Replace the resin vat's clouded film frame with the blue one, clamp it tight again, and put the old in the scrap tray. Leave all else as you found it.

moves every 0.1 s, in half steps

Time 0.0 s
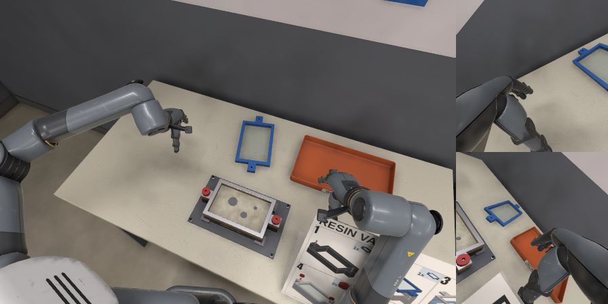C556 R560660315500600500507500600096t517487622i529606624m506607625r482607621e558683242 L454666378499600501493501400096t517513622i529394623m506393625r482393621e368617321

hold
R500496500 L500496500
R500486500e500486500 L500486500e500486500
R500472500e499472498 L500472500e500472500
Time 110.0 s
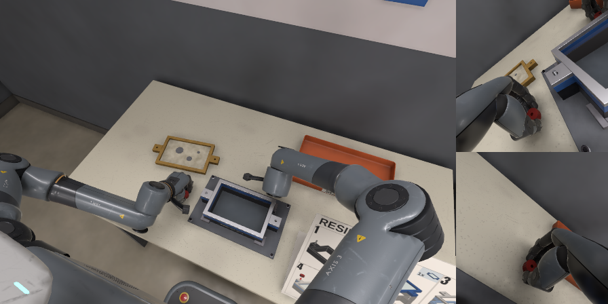C556 R534703352500600500542500591018t517529623i525564625m506564624r487540564e557590278 L456702341499600501472500404018t517471623i525437625m506436624r487460564e361628320

R499426489t502522493i499487496m500489496r500500497 L504426495500502500500t502479493i499512496m500511495r500500497e494466510
R495414475t502521493r500500497 L513414490500504500500m500511496r500500497e500462516
R490416453500502500500r500500497 L525416491500506500500r500500497e511472519
R487428429r500500497 L535428489500510500500r500500497e519482521
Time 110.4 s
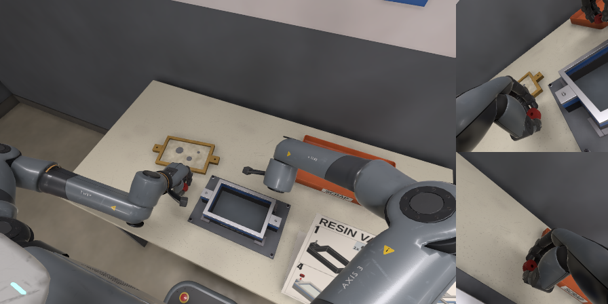C556 R533685346500600501542499591018t516529623i525563625m506563624r487540560e561577270 L459685340500600501470501405017t517471623i525437624m506437624r487460561e361621323

R486452414498502501500 L544448489500512500500e532494523
R485470405 L551464489501514502500r500499498
R488484401498502501500r500501499 L553480488501514502500
R487490404e519484444 L551490489500514500500
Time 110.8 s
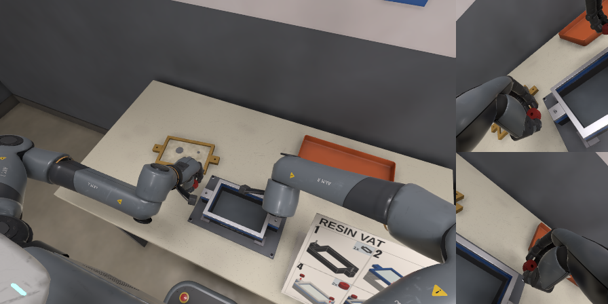C556 R530678327500600501543499590018t516529623i525563625m506563624r487540558e567570256 L469676337499600501460501408017t517471623i525437624m506437624r487459558e369622329

R486494418 L543496491499512498500r500499499
R489498440497502499500r500501499 L530498492500508500500
R496502468 L514500497500504500500
hold
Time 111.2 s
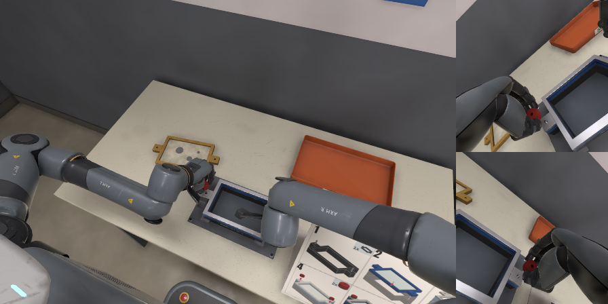C556 R529677313500600500544500590018t516529623i525563625m506563624r487542557e569569249 L476676336499600501455501411017t517471623i525437624m506437624r487458557e374624331

R500500500500500500500
L500500500
hold
R500504500 L499502498
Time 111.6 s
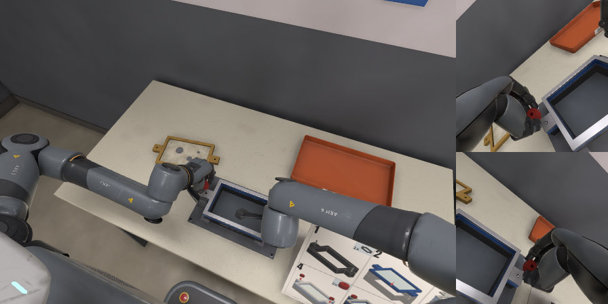C556 R529677313500600500544500590018t516529623i525563625m506563624r487542557e569569249 L476676336499600501454501411017t517471623i525437624m506437624r487458557e374624331

R501518497 L500516500
R500534496 L500532500
R500540496 L497540499
R499538498 L498540501e500510496
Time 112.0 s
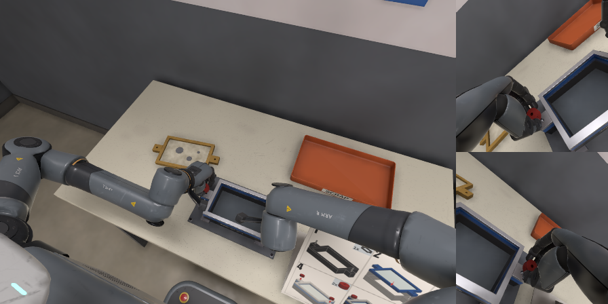C556 R529683313500600500544500590018t516529623i525563625m506563624r487542557e569572252 L476682336499600501454501411017t517471623i525437624m506437624r487458557e374627330

R499530498 L500532500
R499522498 L500524500
R499512498 L499512498
hold
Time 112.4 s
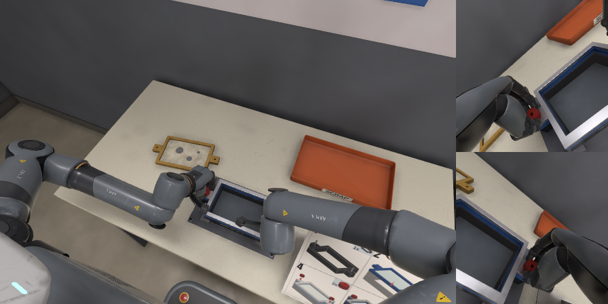C556 R529688313500600500544500590018t516529623i525563625m506563624r487542557e569575255 L476687336499600501454501411018t517471623i525437624m506436624r487458557e375628329

R499502498 L499500498
hold
R499502498500504500500 L499500498500504500500t501479493r500499499
R499502498500522500500 L499500498500522500500
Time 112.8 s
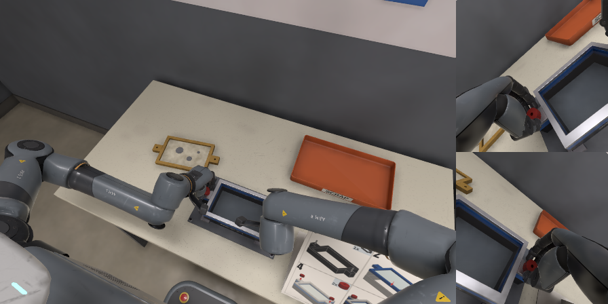C556 R529688313500600501547499588018t516529623i525563625m506563624r487542557e569576255 L476687336500600502452501412017t516471623i525437624m506436624r486457556e374628329

R500502500498546501500 L497500499500546500500
R500502500498576501500e480526555 L497500499498576501500
R500502500500598500500 L495502498498598501500
R500504500500602500500 L496502500497602499500e482414513
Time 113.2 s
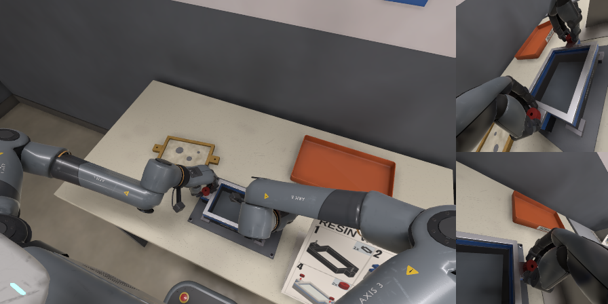C556 R529688313500600501588500547018t516529623i525563625m506563624r487542557e566581265 L475687335500600501411500455017t516470623i525437624m506436624r486457556e367617329

R501504502498600501500 L496502500497600499500
R500502500498584501500 L496500500499584498500
R500502500500566500500 L497500502500566500500
R500502500500556500500 L495502503500554500500
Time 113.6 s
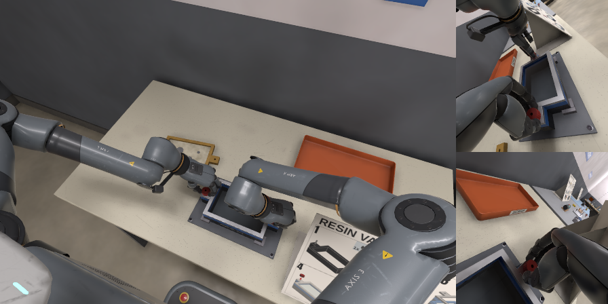C556 R529688314500600501600500491018t516529623i525563625m506563624r487542557e562589272 L475687335501600501401501512017t516471623i525437624m506436624r486457556e371599334

R499502498498554501500t505522493r500501499 L496502505500552500500e543446519
R499502498498558501500 L497502506499554503500e533492514
R498502501500564500500 L496502505499562503500e517538509
R499502503500566500500e496524509 L495502503499568503500e516554507
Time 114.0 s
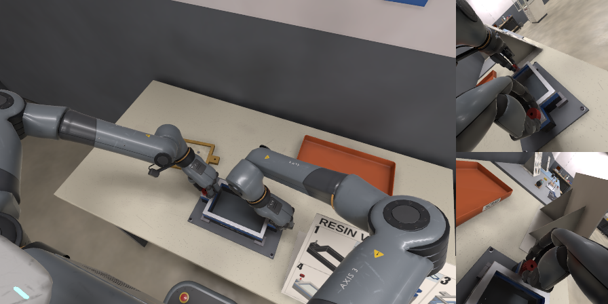C556 R530688313500600500586500448018t517529623i525563625m506563624r486543556e561595275 L474687336502600501415501552017t516470623i525437624m506436625r486457556e377596337

R501502502498576501500 L498502504499578503500
R501502502500592500500 L498502504499592503500
R501502502501604502500 L498502505500604500500
R501502502501610502500 L498504505500610500500t503480494m500512495e591524515
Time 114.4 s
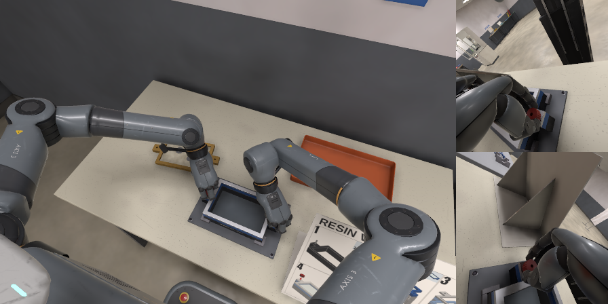C556 R530688313500600500532500405018t517529623i525563625m506563624r486543556e561601274 L474687336502600500469501595017t516471623i525437624m506436624r486457556e389606340

R503504501500610500500 L500502504501610502500
R503504501500612500500 L500502504502612503500e597508505
R503502501501606502500t502522493 L501502506502604503500e592496501
R503502501501588502500 L503502505501586502500
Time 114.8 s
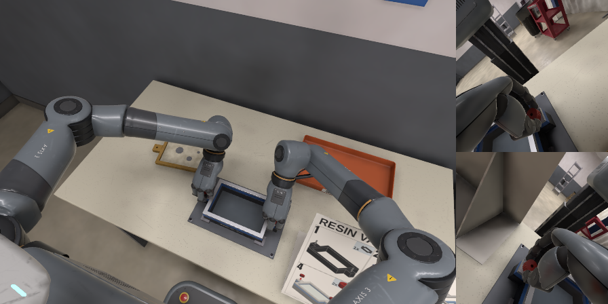C556 R530688312500600500455500411018t517529623i525563625m506563624r486543556e566607266 L474687337501600498547501589017t516471623i525437624m506436624r486457556e408607342

R503502501500564500500 L502502503501564502500e544492496
R501502502500530500500 L500502504501530502500
hold
R501502502502502499500
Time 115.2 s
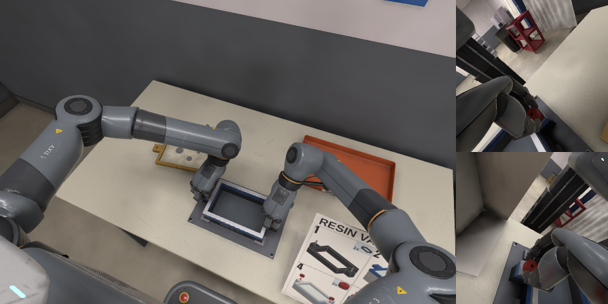C556 R530688312500600499438500422018t516529623i525563625m506563624r486543556e569608261 L474687337500600498564501577017t516471623i525437624m506436624r486457556e414606341

L499502503502500499500
hold
hold
R501502502501498502500t502513497i499492498m500493498 L501500502501498502500t502487496i499507498m500507497
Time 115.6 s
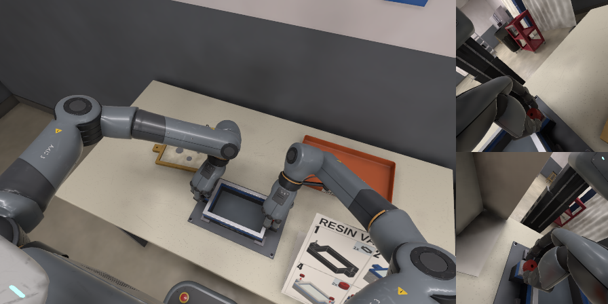C556 R530688312500600500438500422018t516529623i525563625m506563624r486543556e569607261 L474687337501600499564501577018t516471623i525437624m506436624r486457556e414606342

R501500502500496500500t500502500i500499500m500499500 L501500502501496502500t500498500i500501500m500501500
R501500502500492500500t500499500i500501500m500501500 L501500502500492500500t500501500i500499500m500499500
R501500502500482500500t500499500i500501500m500501500 L501500502500482500500t500501500i500499500m500499500
R501500502500446500500t500498500i500502500m500502500 L500502500500446500500t500502500i500498500m500499500
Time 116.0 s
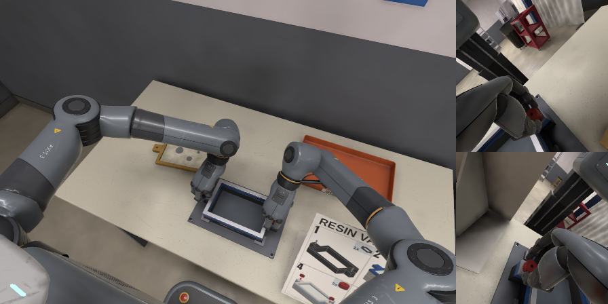C556 R531688312500600500447500415022t517527623i525565625m506565625r486543556e569607262 L474687337500600499554501584022t516473623i525435625m506434625r486457556e413606342

R501500502502408499500t500498500i500502500m500503500e471482551 L499502498500408500500t500502500i500498500m500498500e434498505
R501500502502388499500t500493500i501508500m500508500r500499503 L497502499499388498500t500508500i501492500m500492500r500501503
R499500503499384498500t500489500i501512500m500514499r500499505 L496500498499384498500t501511500i501486499m500487499r500502506e404490497
R497498499499384498500t500491500m500511500r500499505 L498498497500384500500t501509500i501489500m500490500r500502507
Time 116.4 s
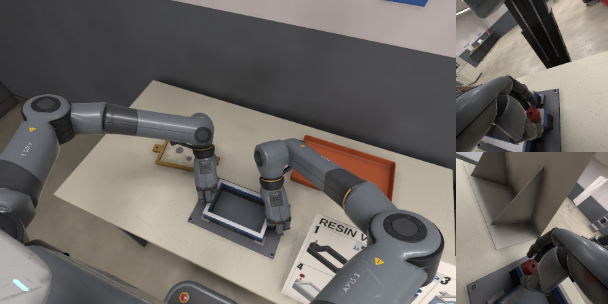C556 R530688313500600500527500404040t516519624i526575625m506576624r487542560e563603271 L474687337500600500475500597041t516482623i526424624m506424624r487459560e397605342

R497498499500384500500m500505500r500499505 L500498496500384500500m500495500r500501506e404468485
R499498498500392500500r500499505 L502498495501392497500i500499500r500501505
R500500500499400498500r500499505e498478504 L502500496501400497500i500501500e437454483
R498500501499414498500e498464501 L501500497501414497500
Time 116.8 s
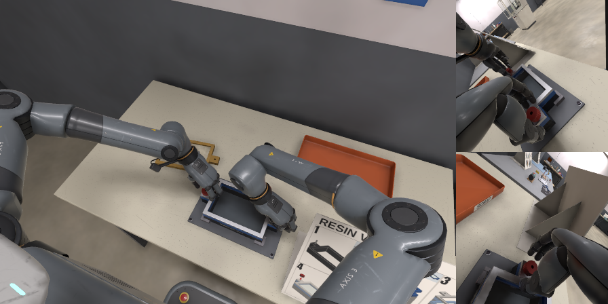C556 R530688313500600499587500451046t516515623i526578625m506578625r487540566e561597274 L474688336500600501414500550046t517485623i526422625m506422625r487460566e380598338

R498500501500432500500 L502498499501432497500e473460490
R500498500502444499500 L502498496499444498500
R500500500500448500500 L503500494499448498500e459538484
R499502498500444500500 L501502493499444498500
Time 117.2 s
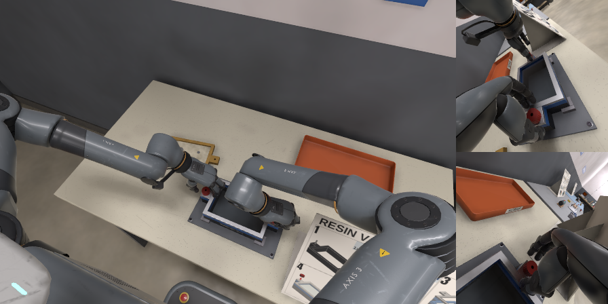C556 R530688314500600500600500493047t516515623i526578625m506578625r487540567e561590273 L475688335500600500400500509046t517485623i526422625m506422625r487460566e374596336

R497498499500434500500 L499500498502432499500
R497498499500424500500 L500498500502424499500
R499500498501416502500 L502500499502414499500
R502500499501402502500 L504502500503400501500
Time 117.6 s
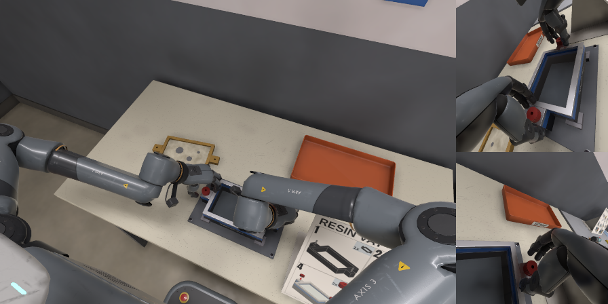C556 R529688313500600500586500552047t516515623i526578625m506578625r487540567e565584267 L475687336500600500413499450046t517485623i526422625m506422625r487460566e366613330

R501500497500398500500 L505500502504396500500
R501500497500414500500e520466443 L504500502503410498500
R499500498501440502500 L503500501502438499500
R498500501501472502500 L500502500501470502500
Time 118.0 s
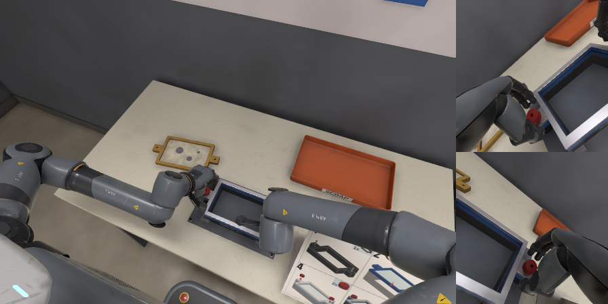C556 R529688312500600500545500590047t516515623i526578625m506578625r487540567e570577255 L476687336500600501454501411046t517485623i526422625m506422625r487460566e373629328

R498500501500494500500
hold
hold
R502500499500502500500t500505500i499494499m500495500 L499500498500502500500t500495500i500505500m500505500
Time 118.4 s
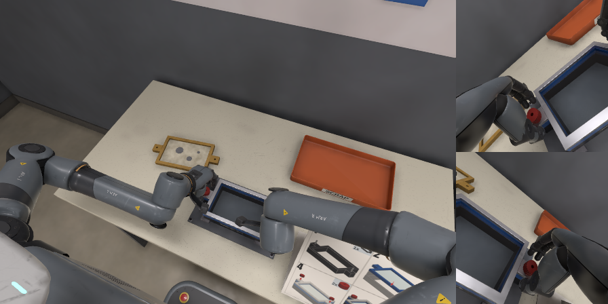C556 R528688313500600500544500590046t516515623i526578625m506578625r487540567e570576254 L476687336500600501454501411046t517485623i526422625m506422625r487460566e374630328

R503500501500504500500t500511500i499488499m500489500 L502500499500504500500t500489500i499510500m500511500
R501500502500508500500t500512500i499487500m500488500 L500500500500508500500t500488500i499512500m500512500
R500500500500518500500t500511500i499489500m500488500 L500500500500516500500t500490500i499512500m500512500
R500500500500554500500t500508500i500495500m500494500 L500500500500554500500t500492500i500505500m500505500
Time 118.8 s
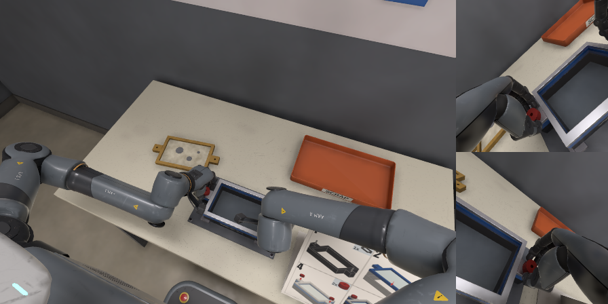C556 R529688313500600500555500584021t516526624i525564625m506564625r487540567e569577256 L476687336500600501444501417021t517473624i525436625m506435625r487460566e373629328

R501500502500592500500t501500500i500499500m500500499e476534564 L500500500500594500500t500502500i500501500m500501500e455424505
R501502502500608500500t502508497i500496498m500498498r500500499 L497500499500608500500t501493498i500503499m500503498r500500499
R502502503500606500500t503516495i499491497m500493497r500500497 L497500502497606499500t501485495i499508497m500508496r500500497
R501500502500588500500t503522492i499489496m500490496 L500500500497590499500t502479493i499511496m500510495
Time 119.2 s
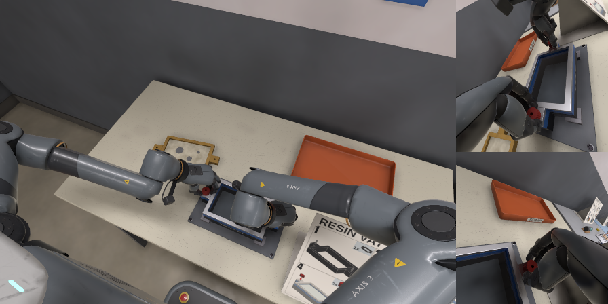C556 R529688313499600500597501523019t516528623i525563624m506563624r487540565e565586268 L475688336500600501402500479018t517471623i525436624m506436624r487460565e367612330

R503500501499568498500t503521493r500500497 L500498500499568498500r500500497
R503498501499558498500t503522493i499488496m500490496r500500497 L500496500499558498500t502479494i499512497m500510497r500500497
R502498499500556500500r500500497 L498498501500556500500r500500497
R502500499500556500500r500500497 L498498501500556500500r500500497
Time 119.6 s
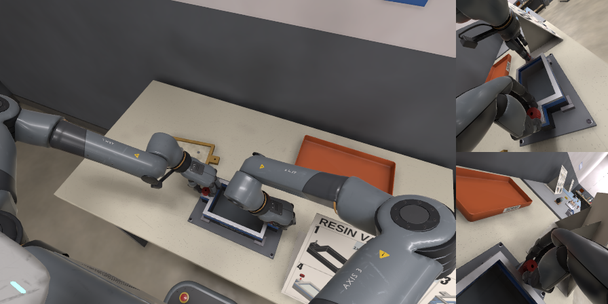C556 R529688313500600500598500478018t516528623i525562624m506563624r487540561e562592273 L475688336501600501403501523018t517471623i525436625m506437624r487460561e373597335

R502500499500556500500i499489497r500500497 L498498501500556500500i499512496r500500497
R502498499500556500500 L500498500501556502500e519526510
R502498499500558500500t504522493r500501498e496518505 L500498500499558503500e512554505
R502500499500574500500 L498500501498574501500r500499499
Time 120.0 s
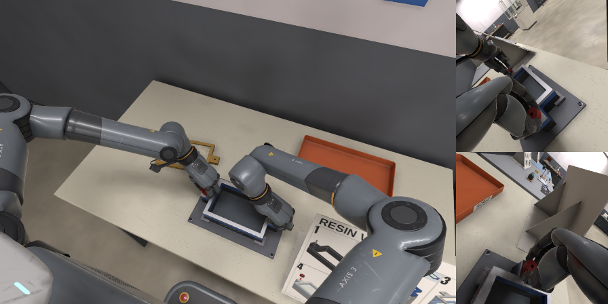C556 R530688313500600500579500438018t516528623i525562625m506563624r487541558e561597274 L475687336501600501422500562017t517471623i525437625m506437625r487460558e379600338

R502500499500596500500 L498500501498598501500
R502500499500610500500r500501499 L498500501499612503500e586532518
R502500499501614502500 L498500501499616503500t501480493m500511495r500499499
R501500497503614501500 L498500501501616502500e600512510
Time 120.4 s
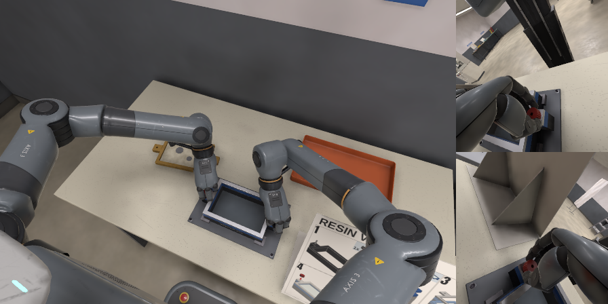C556 R530688313500600500508500400018t516528623i525563625m506563624r487542557e562604272 L474688337502600499493501600017t517471623i525437625m506437624r487458557e395607341

R500500496502614499500 L498500501501616502500
R501500497500604500500 L500500500501604502500e585492500
R501500497501586502500 L500500500501586502500
R501500497501554502500 L498498501501554502500
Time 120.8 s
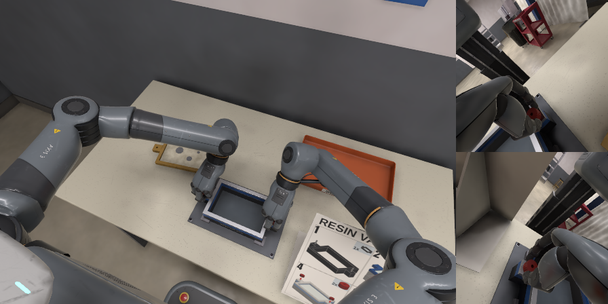C556 R531688312500600499441500419018t516528623i525562625m506563624r487542557e568608262 L474688337501600498559501580018t517471623i525437624m506437624r487458557e412607342

R501500497501522502500 L498498501501522502500
L498500501
hold
Rt503518495i499490497m500492497r500501499 Lm500510496r500499499
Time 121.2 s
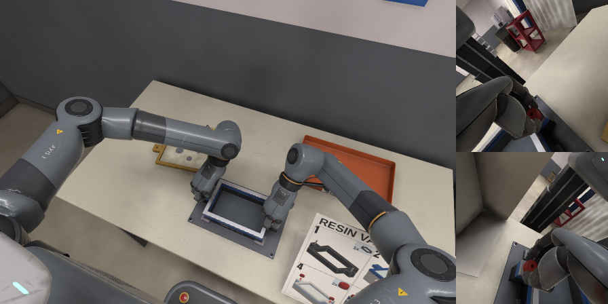C556 R531688312499600500437499422018t516528623i525562625m506563624r487542557e569608260 L474688337500600498563501577018t516471623i525437624m506437624r487458557e414607341

R500500500502498499500t501509498i500495499m500496499 Lt501490497i500505498m500505498r500499500
R500498500502496499500t500500499i500501500m500499500r500499500 L498498501t500501500i500499500m500501500r500501500
R500498500500494500500t500499500m500501500r500499501 L498498501502494499500m500499500r500501501e501492502
R500498500500492500500t500499500i500501500m500502500 L498498501500490500500t500501500i500498500m500498500
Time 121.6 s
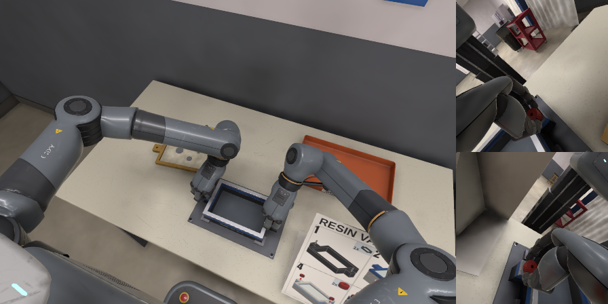C556 R531688312500600500440500420022t516526623i525564625m506564624r487542557e569608260 L474687337500600499561501579021t516474623i525436625m506435625r487458557e413606342

R500498500500462500500t500499500i500502500m500502500 L498498501500462500500t500501500i500498500m500498500
R500498500500418500500t500497500i500503500m500503500 L499498498500420500500t500503500i500497500m500497500
R497498502500392500500t501491500i501510500m500510500r500499504e468478557 L497498499500392500500t501508500i501490500m500490499r500501504e421496503
R496498505501386497500t501489500i501512500m500513500r500499505 L496500500500384500500t501511500i501487500m500488500r500501505
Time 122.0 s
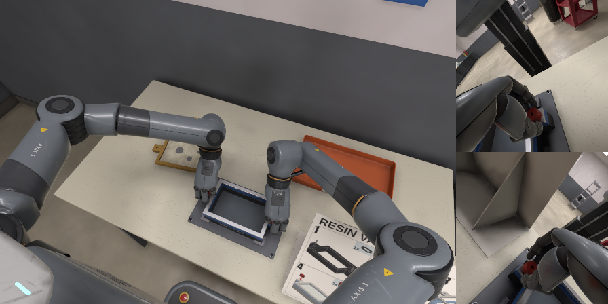C556 R531688313499600500497500400034t516520623i526571625m506572625r487541559e565606268 L474687337500600500505500600033t516479623i526429625m506428624r487459559e404606342

R498498504501384497500t501493500m500509500r500499505 L496500498499384498500t501508500i501490500m500491500r500501506e399484493
R500498500499384498500r500499505 L500500496499384498500t500504500i500496500r500500505
R502498499500388500500r500499504 L502498496499388498500r500500504e412466483
R500498500500396500500r500500503 L502500496502396499500
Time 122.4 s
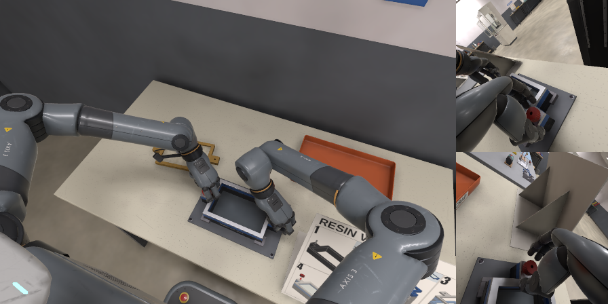C556 R530688313499600500573501431046t517515623i526578625m506578625r487540565e561599274 L474687336500600501428500569046t517485623i526422625m506422625r487460566e384601340

R498500501499406498500 L502500499502408499500e453452485
R498500501501424497500r500500501 L502498499501426497500r500500501
R498500501500440500500 L502498499500438496500
R500500500500446500500 L503500494498444497500e463524484
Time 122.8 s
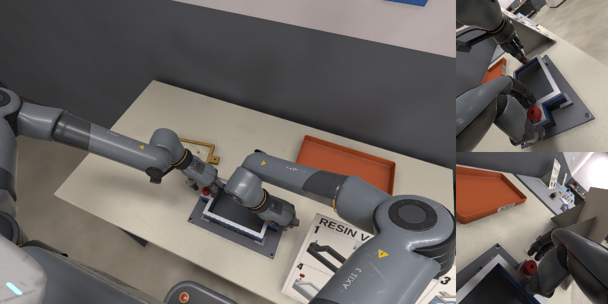C556 R529688314500600500598500479046t517515623i526578625m506578625r487540566e561593273 L475687336500600501403500522046t517485623i526422625m506422625r487460567e376594337

R500498500500444500500e506490490 L503500494499446498500e450562477
R498498501500436500500e509468483 L500500496502436499500
R497500499501428502500 L500500500502424499500
R496500498500420500500 L500500500502418499500
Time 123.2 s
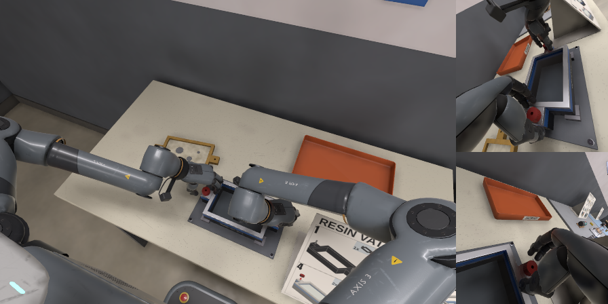C556 R529688313500600500595500530046t517515623i526578625m506578625r487540566e564587269 L475687336500600500404500472046t517485623i526422625m506422625r487460567e367609331

R500500500500406500500 L503498501502404499500
R502500499501398502500 L505500502502396499500e524588486
R501500497501408502500 L504500500503406498500
R501500497500430500500 L503500501504428500500
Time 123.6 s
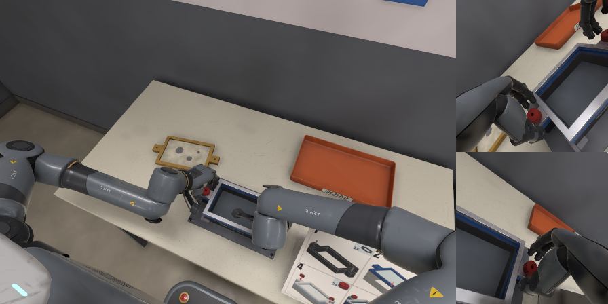C556 R529688313500600500553500585046t517515623i526578625m506578625r487540566e569579257 L476687336501600500445501416046t517485623i526422625m506422625r487460567e370626328

R500500500500462500500 L501500502503460501500
R498500501 L498502501501488502500
hold
hold
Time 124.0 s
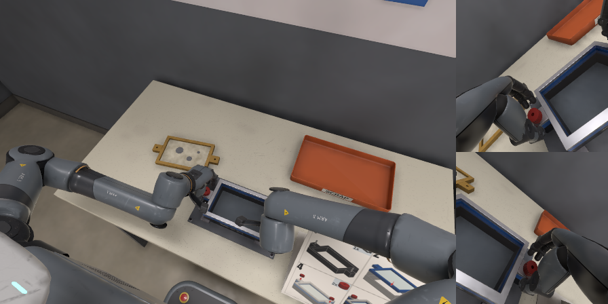C556 R528688313500600500544500590046t517515623i526578625m506578625r487540566e570577254 L476687337500600501455501411046t517485623i526422625m506422625r487460567e374631327

hold
hold
L502500499
L502500499
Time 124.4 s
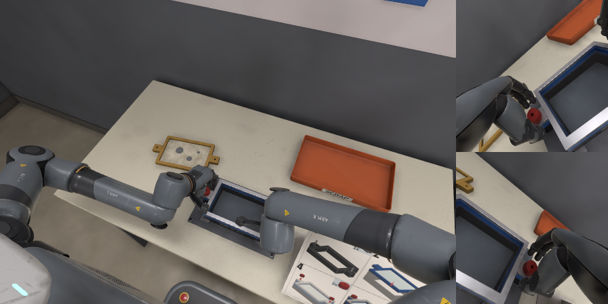C556 R529688313500600500544500590046t517515623i526578625m506578625r487540566e570577254 L476687337500600501454501411046t517485623i526422625m506422625r487460567e374631327

hold
hold
Rt500503500i500496500m500497500 L500500500500502500500t500497500i500503500m500503500
R500500500500502500500t500509500i499491500m500491500 L500500500500504500500t500491500i499509500m500509500
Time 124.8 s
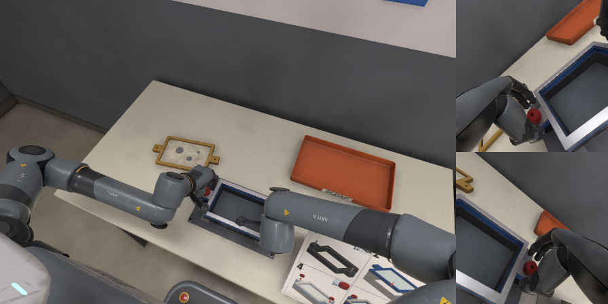C556 R529688313500600500545500589043t517517623i526575625m506576625r487540566e570577254 L476687337500600501454501411043t517483623i526424625m506424625r487460567e374631327

R500500500500506500500t500512500i499488500m500488500 L500500500500506500500t500488500i499512500m500512500
R498500501500518500500t500511500i499488500m500488500 L500500500500516500500t500489500i499512500m500512500e491482505
R500500500500556500500t500509501i499494500m500495500e485518543 L499500498500554500500t500490500i499505500m500505500
R501500502500592500500t500498500m500498500 L499500498500594500500t500503500i500505500m500505500
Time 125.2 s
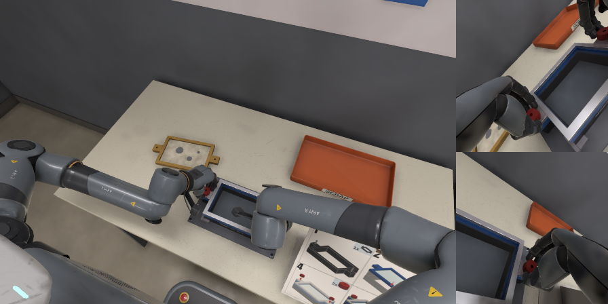C556 R529688313499600500569500573021t516527624i525564625m506565625r487540566e569579258 L476688336499600502430501428021t517473624i525435625m506435625r487460567e371626328

R501502502500606500500t501506498i500496498m500497498r500500499 L497500499498608501500t500496499i500502499m500502499r500500499
R501502502499606498500t502515495i499491497m500493497r500500497 L496502500497606499500t501488496i500506498m500507497r500500497e488408519
R502502499499588498500t503522493i499490497m500490496 L497500499497588499500t502478493i499511496m500510495
R502500499500570500500i499491497m500490496r500500497 L499498498499570498500r500500497
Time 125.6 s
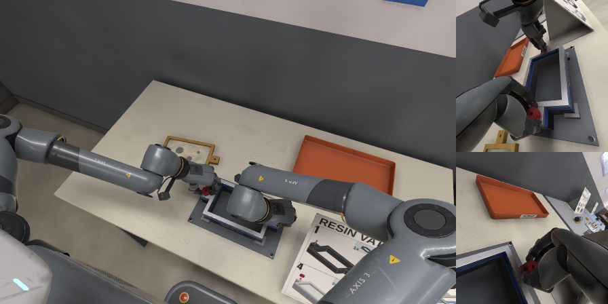C556 R529688314500600500600500509018t517528623i525562624m506564624r487540564e564589270 L475688336500600501400500492018t517471623i525436624m506437624r487460564e367608332

R501500497500560500500t503521494i499489497m500488496r500500497 L499498498499560498500t502480494i499513496m500511496r500500497
R501500497500556500500r500500497 L498498501500556500500r500500497
R501500497500556500500t502521493r500500497 L498498501500556500500r500500497
R502500499500556500500m500488495r500500497 L498498501500556500500t502479493r500500497e533488514
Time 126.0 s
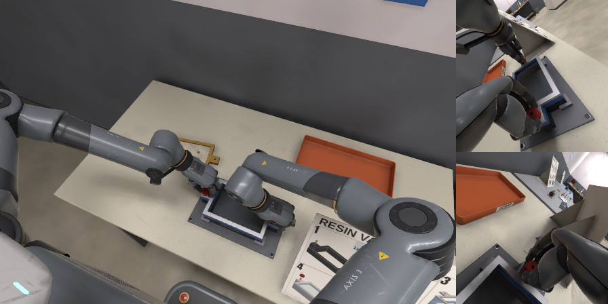C556 R530688314500600500594500467018t517528623i525561625m506564624r487540560e562594273 L475688336501600501406501534018t517471623i525436624m506437624r487459560e376595337

R500500500500556500500 L500498500499558503500e518532508
R499500498500558500500 L500498500498560501500r500499497e517550506
R499500498500574500500r500501499e496522505 L498500501498576501500
R499500498500598500500t502515496i499493498m500491497r500501499 L498500501501600502500
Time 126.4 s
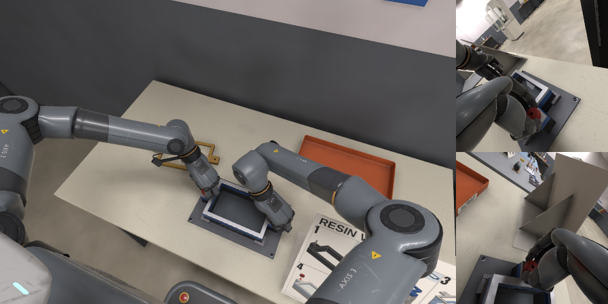C556 R530688313501600500565500424018t517529623i525561625m506564625r487541558e561599274 L474688336501600500435501576018t517471623i525437624m506437624r487459557e381602339

R501500497501610502500t502517495i499492497m500490496r500501499 L498500501501614502500r500499499
R501500497501614502500t502520494i499490497m500489496r500501499 L501500502498618501500e597524514
R499502498501614502500t502521493i499489496m500488495r500501499 L501500502499616503500
R497500499501614502500r500501499 L499500503501616502500e593504502
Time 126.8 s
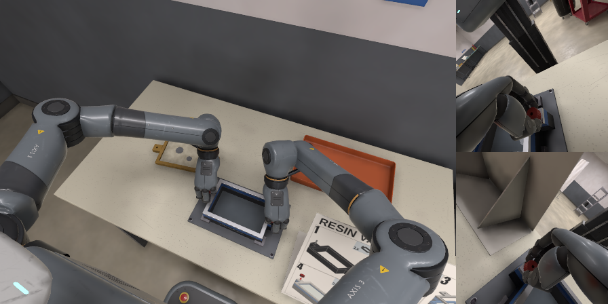C556 R531688312500600500484500401018t517529623i525561625m506564625r487542557e564606269 L474688337501600499517501599018t517471623i525437624m506437624r486458556e401608342

R497500499500600500500r500501499 L499498503501602502500e580492499
R497500502500582500500 L499498503501582502500
R497500502500552500500 L498498501501552502500
L498498501503522501500
